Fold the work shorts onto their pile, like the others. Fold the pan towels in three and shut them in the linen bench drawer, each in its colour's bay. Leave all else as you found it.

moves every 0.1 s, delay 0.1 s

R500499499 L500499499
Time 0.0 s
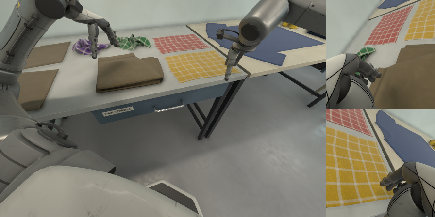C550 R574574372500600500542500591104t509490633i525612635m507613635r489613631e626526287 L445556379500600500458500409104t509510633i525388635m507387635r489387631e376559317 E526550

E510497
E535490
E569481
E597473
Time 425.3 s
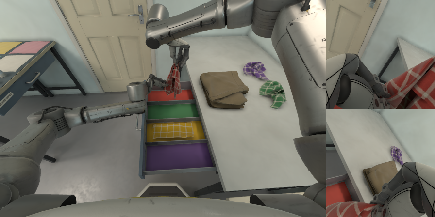C551 R523587396508599489582499558000t517543634i527554636m506554637r488551631e567513334 L506618392580552530539492408000t517458635i525446636m506447636r489449632e400596308 E500552

R504499498502490501500t502522491 L494495498500503506500t503478492e494480508
R504498498502490502500t502522491 L494495499501503507500t503478492
R503499498503490502500t502522491 L494495499501503507500t503478492
R503499498503490501500t502522491 L494495499500503507500t503478492
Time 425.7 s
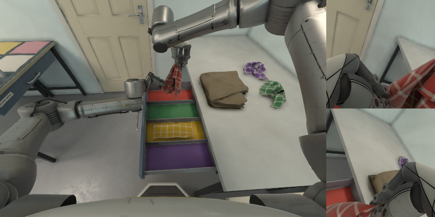C551 R525587396508599494572499570000t517543634i527554636m506554637r488551631e574512333 L503617391576559528537496407000t517458635i525446636m506447636r489449632e397589311 E500552

R504499498502490501500t502522491 L493495498500502507500t503478492
R504500498502489501500t502522491 L494493499501502507500t503478492
R504501498502489501500t502522491e513499497 L494493499501503507500t503478492
R504501497502490501500t502522491 L494493499500503506500t503478492
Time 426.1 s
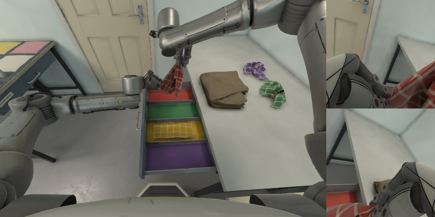C551 R526588396507600498560497580000t517543634i527554636m506554637r488551631e581511332 L500615391570566526534501406000t517458635i525446636m506447636r489449632e395582313 E500552

R504501497502490502500t502522491 L493492498500502506500t503478492
R503501498502490502500t502522491 L494492498500502507500t503478492
R504502498503490501500t502522491 L495493499501503507500t503478492
R504502498503489501500t502522491 L495492500501503507500t503478492
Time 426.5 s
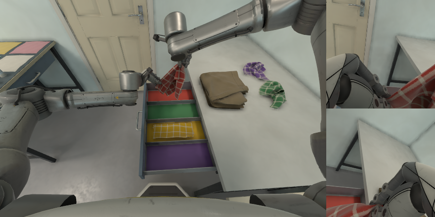C551 R527588395506600502547495588000t517543634i527554636m506554637r488551631e587511330 L497613391565573523530504405000t517458635i525446636m506447636r489449632e393575314 E500552

R504502498502489501500t502522491 L496492500500503507500t503478492
R504502498502490501500t502522491 L497493499500502507500t503478492
R503503498502490502500t502522491 L496494500501502507500t503478492e502483506
R504503499502490502500t502522491 L496494500501503507500t503478492
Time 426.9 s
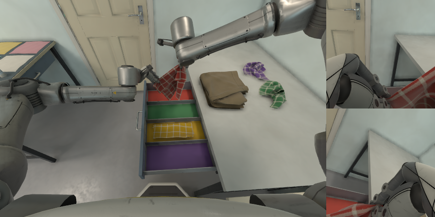C551 R528590395504600507533492594000t517543634i527554636m506554637r488551631e594512328 L495611391558579521526507404000t517458635i525446636m506447636r489449632e392569316 E500552

R504504499502489501500t502522491 L497493500500503507500t503478492
R504504498503489501500t502522491e513505496 L498493500500502506500t503478492
R504505498503490501500t502522491 L499494499501502506500t503478492
R504505498502490501500t502522491 L499495499501503507500t503478492
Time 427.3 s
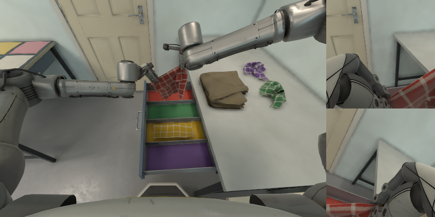C551 R529592395501599510517490598000t517543634i527554636m506554637r488551631e600514326 L493609391551584520521510403000t517458635i525446636m506447636r489449632e392562318 E500552

R504506498502490502500t502522491 L499495500500503507500t503478492
R504505498502489502500t502522491 L499495500500502507500t503478492
R504506498502489501500t502522491 L499495499501502507500t503478492
R504506498502491501500t502522491 L500494499501503507500t503478492
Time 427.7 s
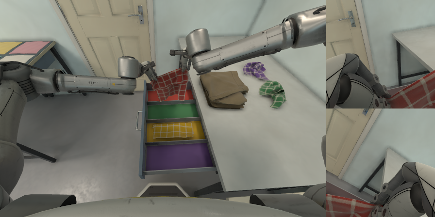C551 R531595395498599513502487599000t517543634i527554636m506554637r488551631e607518324 L492607391543588519517512402000t517458635i525446636m506447636r489449632e393557319 E500552

R504507498502492502500t502522491 L500495499500503508500t503478492
R504507499502493501500t502522491 L501496499501503509500t503478492
R505508499501495501500t502522491 L502497499501504509500t503478492
R505509500501497501500t502522491 L503496499501504510500t503478492e512485508
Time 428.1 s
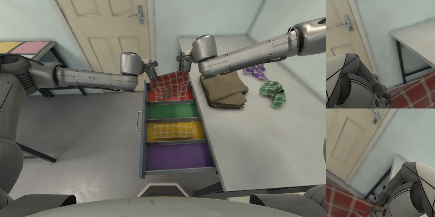C551 R532598395495599516490484598000t517543634i527554636m506554637r488551631e612521323 L492606391533593518511515402000t517458635i525446636m506447636r489449632e396552321 E500552

R505509500501497501500t502522491 L503496499501503510500t503478492e513485508
R505508499t502522491 L503496500501503509500t503478492e512487508
R505506499501498500500t502522491 L502497500500503508500t503478492e511489506
R504506498500498500500t502522491 L502497499500503507500t503478492
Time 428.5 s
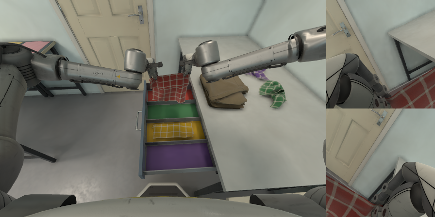C551 R534602395494598516486483598000t517543634i527554636m506554637r488551631e614525322 L492605392521596518503517402000t517458635i525446636m506447636r489449632e400546324 E500552

R503505498500498500500t502522491 L501497499500502505500t503478492
Rt502522491 Lt503478492
Rt502522491 Lt503478492
Rt502522491 L499499499501500500500t503478492
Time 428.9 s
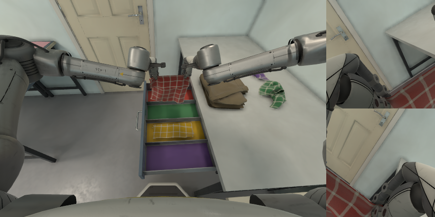C551 R535604395493598516483483597000t517543634i527554636m506554637r488551631e616527322 L493604392514598517499517401000t517458635i525446636m506447636r489449632e403543326 E500552

Rt502522491 Lt503478492
Rt502522491 Lt503478492
Rt502522491 Lt503478492
Rt502522491 Lt503478492
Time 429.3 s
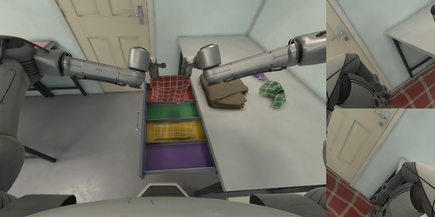C551 R535604395493598516483483597000t517543634i527554636m506554637r488551631e616527322 L493604392514597518499518402000t517458635i525446636m506447636r489449632e403544326 E500552

Rt502522491 Lt503478492
Rt502522491 Lt503478492
Rt502522491 Lt503478492
Rt502522491 Lt503478492
R501499499t502522491 L499499498t503478492
R502499497t502522491 L500500496t503478492
R502499494t502522491 L501501493t503478492
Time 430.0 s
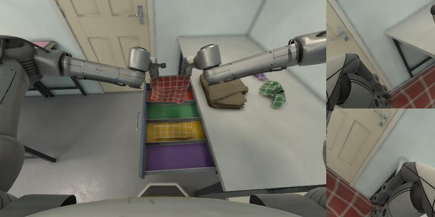C551 R535604394493598516483483597000t517543634i527554636m506554637r488551631e616527321 L493605391514597518499518402000t517458635i525446636m506447636r489449632e403544326 E500552

R502500491501501499500t502522491 L503503490t503478492
R502501491t502522491 L504505489t503478492
R502502492t502522491 L503507492t503478492
R502505495500500499500t502522491e499502501 L502510495t503478492
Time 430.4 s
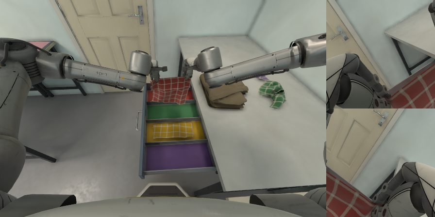C551 R536605392494598517484482597000t517543634i527554636m506554637r488551631e617528321 L495606388514597518499518402000t517458635i525446636m506447636r489449632e403545326 E500552

R501511498t502522491e495505504 L501514499t503478492
R500515501t502522491 L500516501t503478492
R500516502t502522491 L499515502t503478492
R500512503t502522491 L499512502t503478492
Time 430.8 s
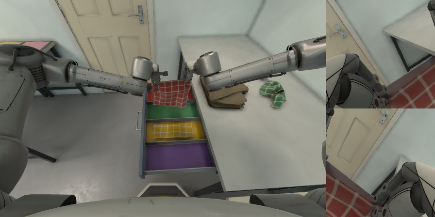C551 R536611392495598517484482597000t517543634i527554636m506554637r488551631e617531322 L495613388514597517499518402000t517458635i525446636m506447636r489449632e404550326 E500552

R500508504t502522491 L499507504500500500500t503478492
R499503507t502522491 L499503507t503478492
R499502511t502522491 L499501511t503478492e506499503
R499502513t502522491 L499501514t503478492
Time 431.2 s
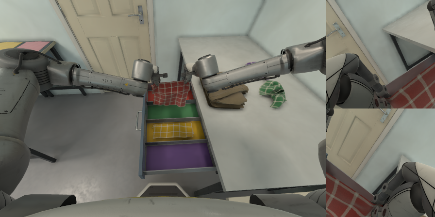C551 R536613395495598517484482597000t517543634i527554636m506554637r488551631e616533323 L495616391514598517499517402000t517458635i525446636m506447636r489449632e405552327 E500552

R499501516t502522491 L499501516t503478492
R500501517t502522491 L499501516t503478492
R500501516t502522491 L499500515t503478492
R499501515t502522491e489503507 L499501514t503478492
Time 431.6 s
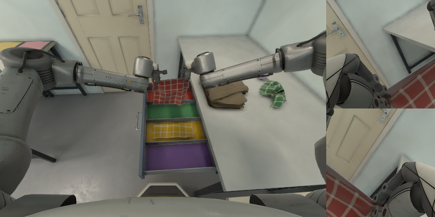C551 R536614402495598517483483597000t517543634i527554636m506554637r488551631e613534325 L495617398514598517499517401000t517458635i525446636m506447636r489449632e407552327 E500552

R499501514t502522491e489503507 L499502514t503478492
R500502513t502522491e490503506 L499503514t503478492
R500503512t502522491 L499503514501500500500t503478492
R500503512501500500500t502522491 L499504513t503478492
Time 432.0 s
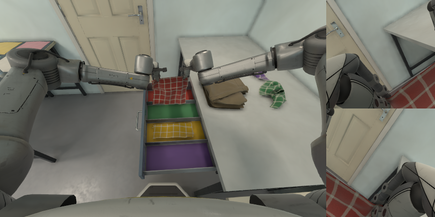C551 R536616409495598517483483597000t517543634i527554636m506554637r488551631e608535327 L495618405514598517499517402000t517458635i525446636m506447636r489449632e410553329 E500552

R499503513t502522491 L498504513t503478492
R499505512501500500500t502522491 L498505512501500500500t503478492e507503502
R499505512t502522491 L498505512t503478492
R500505512t502522491 L499504512t503478492
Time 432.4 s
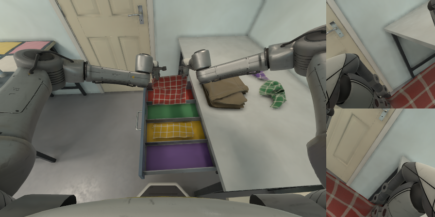C551 R535618415495598518484482597000t517543634i527554636m506554637r488551631e605538329 L494621411514597518499518402000t517458635i525446636m506447636r489449632e413554330 E500552

R500504513501500500500t502522491 L499505512501500500500t503478492
R500504513502500500500t502522491 L499506512t503478492
R499505512t502522491 L499506512502500500500t503478492
R500507511t502522491 L499506512t503478492
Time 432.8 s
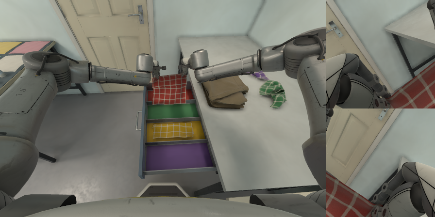C551 R535620420495598519483481597000t517543634i527554636m506554637r488551631e603540330 L494623416514597518499519402000t517458635i525446636m506447636r489449632e415556330 E500552

R500507511502500500500t502522491 L499506511t503478492
R500507511t502522491 L500507510502500500500t503478492
R500507511t502522491e488511506 L499507510t503478492
R499508511501500500500t502522491 L499508511t503478492
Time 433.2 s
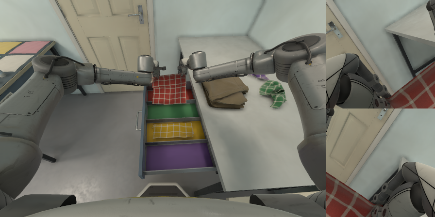C551 R535624425495598520483479596000t517543634i527554636m506554637r488551631e600545332 L494626422513597520499521402000t517458635i525446636m506447636r489449632e418560331 E500552

R498508510502500500500t502522491 L500508511501500500500t503478492
R499508510t502522491 L500508510502500500500t503478492e513508502
R499508510502500501500t502522491 L499508510t503478492
R500508510t502522491 L499508510502500500500t503478492
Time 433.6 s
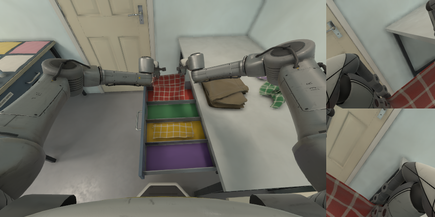C551 R534628431495598521483478596000t517543634i527554636m506554637r488551631e596549333 L493630427513597522499522402000t517458635i525446636m506447636r489449632e422563331 E500552

R500508509502500500500t502522491 L499508509t503478492
R499507510t502522491 L500508509502500500500t503478492
R499509510502500500500t502522491 L499508509t503478492
R499509509t502522491 L500508509502500500500t503478492
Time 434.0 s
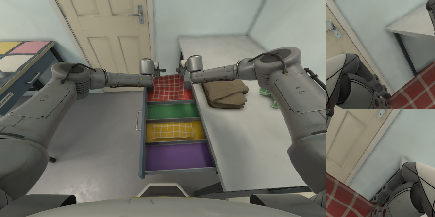C551 R534633436494597524483476596000t517543634i527554636m506554637r488551631e591556334 L493635432513596524499524403000t517458635i525446636m506447636r489449632e427567332 E500552

R500508507502500500500t502522491 L500507508t503478492
R499507505t502522491 L500506506t503478492
R500505504t502522491 L499505504501500500500t503478492
R500501502t502522491 L499503502t503478492
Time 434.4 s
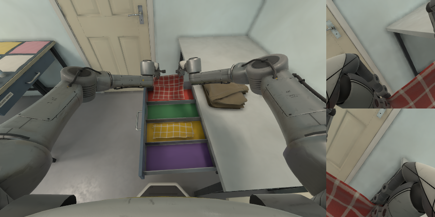C551 R534636439494597525483475595000t517543634i527554636m506554637r488551631e588560334 L493638435513596525498525403000t517458635i525446636m506447636r489449632e431570332 E500552

R500500500501500500500t502522491 Lt503478492
R500499499t502522491 Lt503478492
Rt502522491 Lt503478492
Rt502522491 Lt503478492
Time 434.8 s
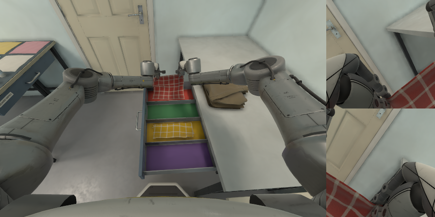C551 R534636440494596526483474595000t517543634i527554636m506554637r488551631e587561334 L493639436513596525499526403000t517458635i525446636m506447636r489449632e432571332 E500552

Rt502522491 Lt503478492
Rt502522491 Lt503478492
Rt502522491 Lt503478492
Rt502522491 Lt503478492
Rt502522491 L499498498t503478492
R499499498t502522491 Lt503478492
Rt502522491e493499502 Lt503478492
Rt502522491 Lt503478492
Rt502522491 L499499498t503478492
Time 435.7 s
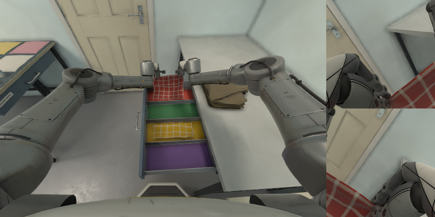C551 R533637440494597526484474595000t517543634i527554636m506554637r488551631e587561334 L493638436513596525499526403000t517458635i525446636m506447636r489449632e431571332 E500552

R500498498t502522491 Lt503478492
Rt502522491 Lt503478492
Rt502522491 Lt503478492
Rt502522491 Lt503478492
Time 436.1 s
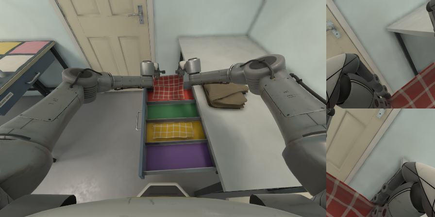C551 R534636440494597526484474595000t517543634i527554636m506554637r488551631e587560335 L493639436513596525499526403000t517458635i525446636m506447636r489449632e431571332 E500552

Rt502522491 Lt503478492
Rt502522491 Lt503478492
R500500498t502522491 L500500498501500500500t503478492
R500501498t502522491 L500502498t503478492
R500503497501500499500t502522491 L499504497501499500500t503478492
R501504497502500499500t502522491 L499505496502499500500t503478492
R501506497502501499500t502522491 L500507496502500500500t503478492
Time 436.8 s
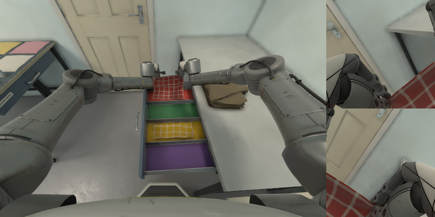C551 R534637439495596526483473595000t517543634i527554636m506554637r488551631e587561334 L493640436513596526499527404000t517458635i525446636m506447636r489449632e431572331 E500552

R501507497502501499500t502522491 L500508496502500501500t503478492
R500506496502500499500t502522491 L499507497502500501500t503478492
R500506495502500499500t502522491 L499508496502500500500t503478492
R501507496502500499500t502522491 L499508496502500500500t503478492e505508498
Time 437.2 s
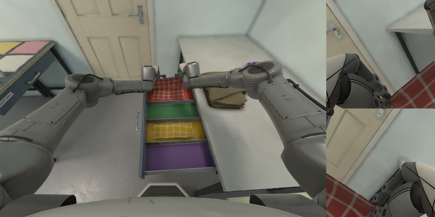C551 R534641439497596529484471594000t517543634i527554636m506554637r488551631e588566333 L493643435512595529499530404000t517458635i525446636m506447636r489449632e431577330 E500552

R501507497t502522491 L499508496502500501500t503478492
R501508497501500500500t502522491 L499507496t503478492
R501509496t502522491 L499508496501500500500t503478492
R501508496501500500500t502522491 L499508496t503478492
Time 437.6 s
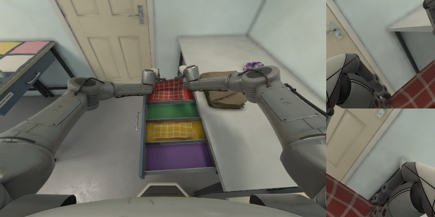C551 R534645438497595531484469594000t517543634i527554636m506554637r488551631e588570332 L493647434511594531499532405000t517458635i525446636m506447636r489449632e432580329 E500552

R500508496t502522491 L499508496501500500500t503478492
R500507496501500500500t502522491 L499507496t503478492
R501505495t502522491 L499506495t503478492
R501504493t502522491 L500504494t503478492
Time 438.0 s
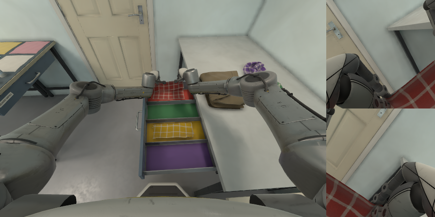C551 R534648437497595532484468593000t517543634i527554636m506554637r488551631e588573331 L493651433511594532499533405000t517458635i525446636m506447636r489449632e432583328 E500552

R500503492t502522491 L499503493t503478492
R500502491499500500500t502522491 L499502491499500500500t503478492
R500502490t502522491 L499502490t503478492
R500502491499500500500t502522491 L500502490499500500500t503478492
